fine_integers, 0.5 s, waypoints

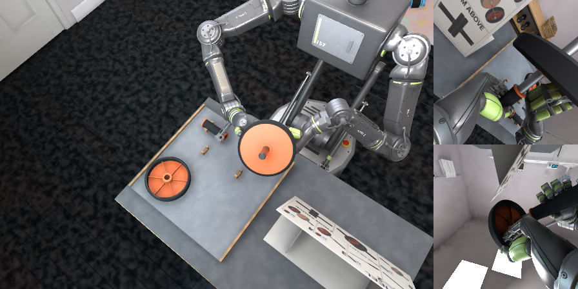R 576 -35 272, 55 20 81, -7 98 -19, 3, tips 15 36 124, 20 54 125, 4 54 125, -13 56 120, -27 52 108. L 492 18 177, 36 -90 -23, -65 -42 63, 26, tips 14 -26 124, 20 -66 125, 4 -67 125, -13 -66 122, -28 -63 109. Base. Camera 941 250 1156, -30 -34 -89, -62 78 -8
57607,-3504,27248,-2049,5849,169,257,1510,3639,12391,2033,5430,12457,438,5361,12548,-1324,5601,12014,-2717,5228,10840,49172,1835,17745,18385,-4557,8797,2566,1426,-2607,12404,2005,-6646,12514,356,-6701,12524,-1320,-6623,12166,-2780,-6278,10943,0,0,0

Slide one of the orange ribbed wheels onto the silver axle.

57570,-3495,27318,-2044,5823,189,0,2109,6940,10791,1986,4024,11849,438,4763,12249,-1225,5404,12015,-2616,5128,10840,49876,2109,18602,18356,-4592,8885,1111,1532,-5814,11196,2043,-4738,11874,426,-5696,12239,-1197,-6144,12016,-2774,-6274,10945,31,57,-1
